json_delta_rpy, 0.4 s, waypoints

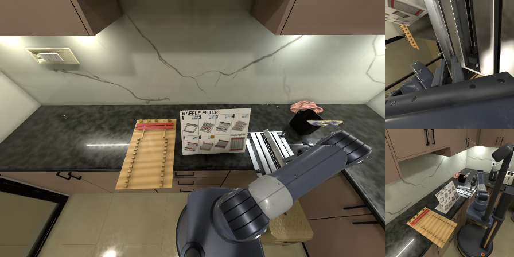R 331 -380 93, -5 80 -60, 3 -60 -80, 11. Base. Head 0 52. Camera 17 151 787, 62 0 -78, 0 -100 0

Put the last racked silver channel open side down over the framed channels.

{"arm": {"position": {"x": 12.2, "y": -3.6, "z": -11.6}, "rotation": {"roll": -0.1, "pitch": -0.3, "yaw": -0.4}, "grip": 0.00}, "base": {"forward": 0.1, "left": -0.4, "turn_left": 0.0}, "head": {"pan": -0.4, "tilt": -0.9}}
